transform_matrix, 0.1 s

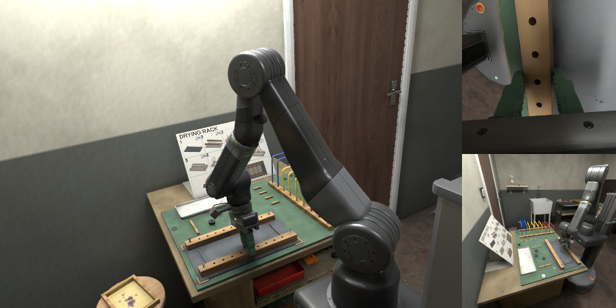R 387 139 38, -27 1 -96, 96 2 -27, 31. Base. Camera -362 469 690, 86 -35 -37, -41 -91 -10
matrix: -0.016 0.963 -0.270 0.387 1.000 0.020 0.012 0.139 0.017 -0.270 -0.963 0.038; gripper: 0.031
base: 0.000 0.000 0.000

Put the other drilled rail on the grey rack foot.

matrix: -0.016 0.963 -0.269 0.388 1.000 0.020 0.012 0.139 0.017 -0.269 -0.963 0.038; gripper: 0.046
